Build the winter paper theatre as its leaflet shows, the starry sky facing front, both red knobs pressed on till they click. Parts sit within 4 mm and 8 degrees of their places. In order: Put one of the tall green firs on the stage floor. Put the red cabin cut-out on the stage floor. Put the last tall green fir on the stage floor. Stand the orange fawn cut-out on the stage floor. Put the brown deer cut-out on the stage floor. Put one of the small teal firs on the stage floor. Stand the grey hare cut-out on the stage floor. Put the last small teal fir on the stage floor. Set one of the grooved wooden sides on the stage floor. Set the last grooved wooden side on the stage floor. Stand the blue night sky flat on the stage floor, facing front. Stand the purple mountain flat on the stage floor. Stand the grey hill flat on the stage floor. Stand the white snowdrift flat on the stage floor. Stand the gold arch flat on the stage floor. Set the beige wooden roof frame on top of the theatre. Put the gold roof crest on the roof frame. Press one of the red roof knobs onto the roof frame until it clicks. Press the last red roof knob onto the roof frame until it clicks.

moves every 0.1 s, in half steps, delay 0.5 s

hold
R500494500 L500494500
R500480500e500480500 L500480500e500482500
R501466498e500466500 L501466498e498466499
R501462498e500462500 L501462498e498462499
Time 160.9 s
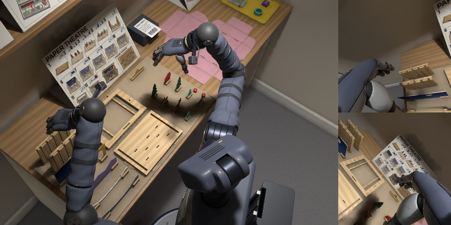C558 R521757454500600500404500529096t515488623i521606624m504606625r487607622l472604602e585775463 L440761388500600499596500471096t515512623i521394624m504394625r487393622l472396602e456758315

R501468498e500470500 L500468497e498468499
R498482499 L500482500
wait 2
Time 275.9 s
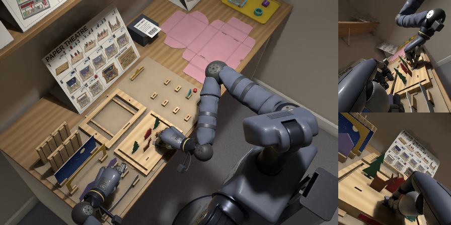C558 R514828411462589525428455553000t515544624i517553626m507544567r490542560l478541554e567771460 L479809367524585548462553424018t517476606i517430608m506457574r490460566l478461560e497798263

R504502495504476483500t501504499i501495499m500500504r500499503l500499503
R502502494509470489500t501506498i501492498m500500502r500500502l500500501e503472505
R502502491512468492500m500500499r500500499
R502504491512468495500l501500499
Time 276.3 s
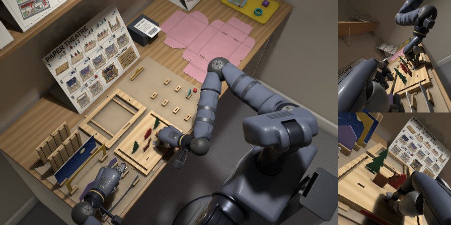C558 R515829410478596516423473557000t515542625i517552626m507544568r490542560l479541554e569769462 L479809367524585548462553424018t517476606i517430608m506457574r490460566l478461560e497798263

R501502493512470495500m500500498l501500499
R502502494512470495500t501506498m500500499
R502502494514468496500e502476501
R502504494513468497500t501506498i500494498m500500501
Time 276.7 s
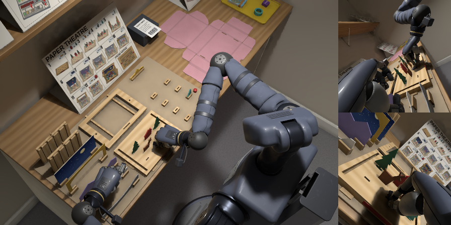C558 R516829409486598516411481541000t515542625i517553626m506544571r490541563l478540557e571764464 L479809367524585548462553424018t517476606i517430608m506457574r490460566l478461560e497798263

R501504493513470497500
R501504493513470500500t501506498r500500501l500500501e500478500
R501504493513468500500
R501504493513468500500
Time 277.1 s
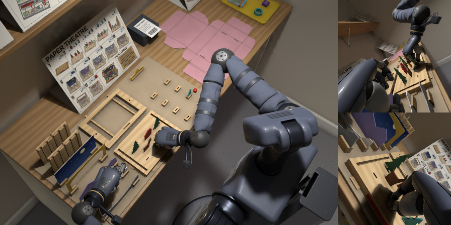C558 R516829408485596523403481517000t514542625i517552626m507544569r490541562l479540556e572759465 L479809367524585548462553424018t517476606i517430608m506457574r490460566l478461560e497798263

R502504494513470500500m500500501
R501504496513470503500i501496499
R501504496512468505500
R501504496510468503500i501495498
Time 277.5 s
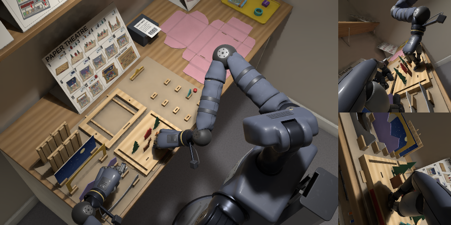C558 R516829407479594528402481492000t514541625i517551626m507544570r490541562l479540556e572754465 L479809367524585548462553424018t517476606i517430608m506457574r490460566l478461560e497798263

R501504496510468503500t501509497i501492497m500500499r500500499l500500499
R500504497506468502500m500500497r500501498l500501498e530500520
R498504499500468500500t502509497r500500497
R499504502498466499500m500500497r500500497l501501498
